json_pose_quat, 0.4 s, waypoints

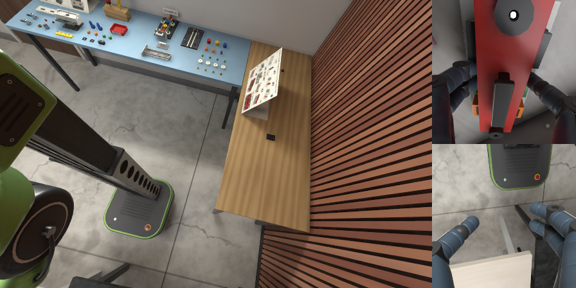R 118 -258 166, -4 16 -99, -3 99 16, 62, tips 0 -40 145, 12 39 146, -12 39 146. L 793 183 471, 0 0 -100, 73 -68 0, 45, tips 0 32 145, 12 -29 146, -12 -32 147. Base. Camera 24 485 1069, -41 1 -91, -23 97 11
{"right": {"position": [0.118, -0.258, 0.166], "rotation": [0.017, 0.017, -0.996, -0.081], "gripper": 0.062, "thumb": [0.000, -0.040, 0.145], "index": [0.012, 0.039, 0.146], "middle": [-0.012, 0.039, 0.146]}, "left": {"position": [0.793, 0.183, 0.471], "rotation": [0.001, 0.917, 0.400, 0.000], "gripper": 0.045, "thumb": [0.000, 0.032, 0.145], "index": [0.012, -0.029, 0.146], "middle": [-0.012, -0.032, 0.147]}, "base": [0.000, 0.000, 0.000]}

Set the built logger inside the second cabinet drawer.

{"right": {"position": [0.117, -0.259, 0.166], "rotation": [0.016, 0.017, -0.996, -0.082], "thumb": [0.000, -0.041, 0.145], "index": [0.012, 0.038, 0.147]}, "left": {"position": [0.792, 0.183, 0.464], "rotation": [0.001, 0.917, 0.400, 0.001], "gripper": 0.030, "thumb": [0.000, 0.007, 0.137], "index": [0.012, -0.012, 0.141], "middle": [-0.012, -0.010, 0.141]}}
